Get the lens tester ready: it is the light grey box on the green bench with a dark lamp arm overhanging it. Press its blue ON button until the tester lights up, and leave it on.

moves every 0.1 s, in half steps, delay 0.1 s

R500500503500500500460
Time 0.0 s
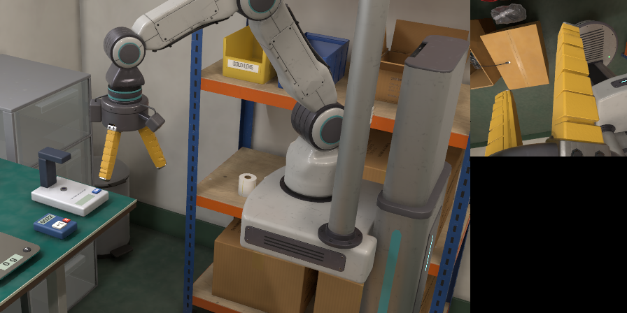C526 R455657553500600500543500590101e512573578

R494500518499502502460
R485500541498508503460
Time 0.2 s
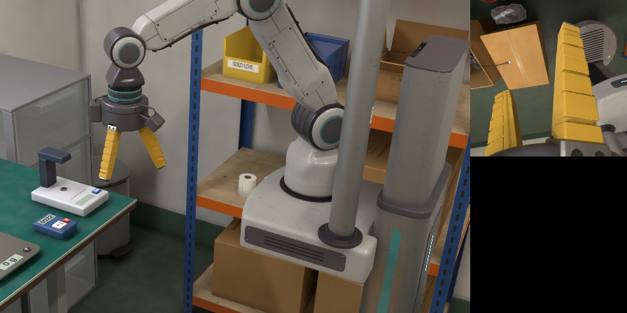C526 R455657553500600500543500590101e512573578

R477504565498512506460
R471508583498516506460
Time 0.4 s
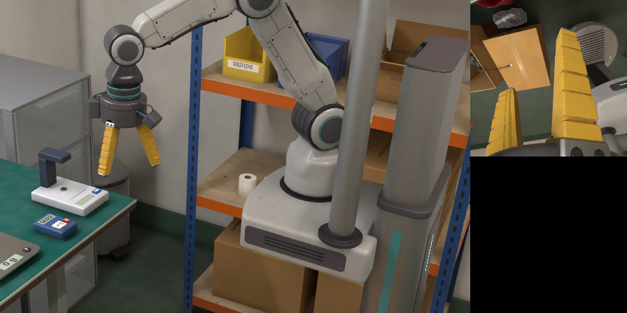C526 R453658558498600499547501588090e512573580

R467514592497518508460
R465518594498518509460
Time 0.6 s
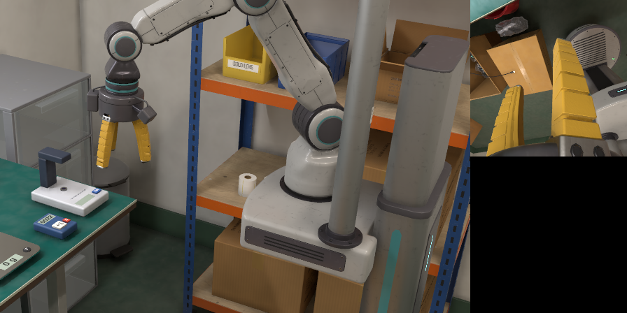C526 R449659568496600499552503585074e512572583

R468522593498516509460
R468526593498516509460
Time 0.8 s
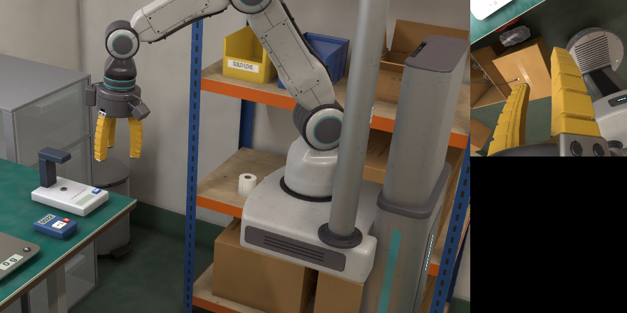C526 R445661578492600499558505581057e510573588

R468532593500516510460
R468536593501514508460
